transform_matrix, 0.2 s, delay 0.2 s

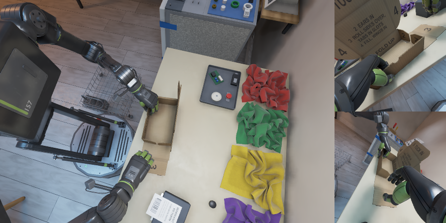R 438 -161 892, 6 22 -97, 30 93 23, 40, tips 15 19 124, 21 75 125, 4 74 125, -12 75 122, -27 77 109. L 429 89 818, 0 -19 -98, -96 29 -5, 0, tips 15 -43 124, 21 -56 125, 4 -52 124, -12 -49 121, -26 -51 109. Base. Camera 565 -213 1615, -6 37 -93, 99 12 -1
right matrix: -0.953 0.296 0.060 0.438 0.302 0.926 0.225 -0.161 0.011 0.232 -0.973 0.892; gripper: 0.040; thumb: 0.015 0.019 0.124; index: 0.021 0.075 0.125; middle: 0.004 0.074 0.125; ring: -0.012 0.075 0.122; little: -0.027 0.077 0.109
left matrix: -0.291 -0.957 -0.004 0.429 -0.939 0.287 -0.190 0.089 0.183 -0.052 -0.982 0.818; gripper: 0.000; thumb: 0.015 -0.043 0.124; index: 0.021 -0.056 0.125; middle: 0.004 -0.052 0.124; ring: -0.012 -0.049 0.121; little: -0.026 -0.051 0.109
base: 0.000 0.000 0.000

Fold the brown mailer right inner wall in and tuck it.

right matrix: -0.978 0.202 0.051 0.448 0.207 0.916 0.343 -0.161 0.023 0.346 -0.938 0.881; gripper: 0.064; thumb: 0.015 0.007 0.124; index: 0.021 0.087 0.125; middle: 0.004 0.086 0.125; ring: -0.012 0.087 0.122; little: -0.027 0.088 0.109
left matrix: -0.273 -0.955 -0.115 0.433 -0.940 0.290 -0.181 0.090 0.206 0.059 -0.977 0.846; thumb: 0.016 -0.080 0.102; index: 0.019 -0.030 0.112; middle: 0.004 -0.050 0.124; ring: -0.012 -0.046 0.120; little: -0.027 -0.052 0.109
